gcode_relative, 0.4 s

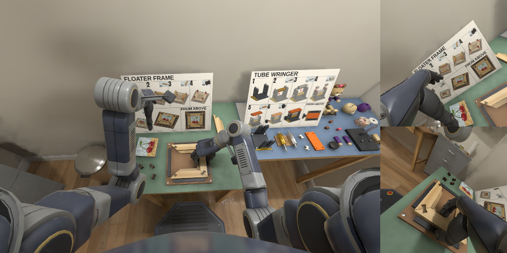R 353 -75 35, -7 4 -100, -5 100 5, 40, tips 15 19 125, 24 75 126, 6 74 126, -10 41 64, -21 39 57. L 448 120 275, 0 0 -100, -100 0 0, 96, tips 15 12 123, 21 -106 124, 4 -106 125, -13 -107 122, -28 -104 102. Base. Camera 103 -3 710, 54 -3 -84, -5 -100 0

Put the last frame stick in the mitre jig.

T1 G91 G1 X2.8 Y-2.4 Z26.8 A0.0 B-0.4 C0.0 S38.6
T1 M100 (thumb) -0.2 1.6 0.0
T1 M100 (index) 0.1 -2.2 0.0
T1 M100 (middle) 0.0 -1.5 0.0
T1 M100 (ring) 0.0 -1.0 1.8
T1 M100 (little) -0.3 -0.1 1.6
